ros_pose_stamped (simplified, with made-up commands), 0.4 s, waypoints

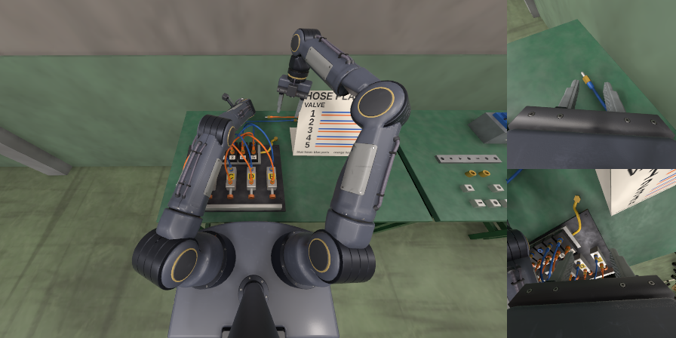R 574 -138 245, -21 9 -97, -38 -92 0, 62. L 751 166 51, 46 61 -64, 80 -60 0, 42. Base. Head 0 60. Camera 41 -1 715, 50 0 -87, 0 -100 0
right_pose: {position: {x: 0.5742, y: -0.1384, z: 0.2454}, orientation: {x: -0.974, y: 0.193, z: 0.114, w: 0.024}}
right_gripper: {position: 0.0622}
left_pose: {position: {x: 0.7509, y: 0.1663, z: 0.0509}, orientation: {x: -0.811, y: -0.404, z: -0.378, w: 0.189}}
left_gripper: {position: 0.0423}
base: {forward: 0.0000, left: 0.0000, turn_left: 0.000}
head: {pan: -0.001, tilt: 1.047}

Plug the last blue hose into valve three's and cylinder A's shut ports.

right_pose: {position: {x: 0.5745, y: -0.1383, z: 0.2452}, orientation: {x: -0.974, y: 0.193, z: 0.114, w: 0.024}}
left_pose: {position: {x: 0.7635, y: 0.1869, z: 0.0166}, orientation: {x: -0.813, y: -0.400, z: -0.379, w: 0.188}}
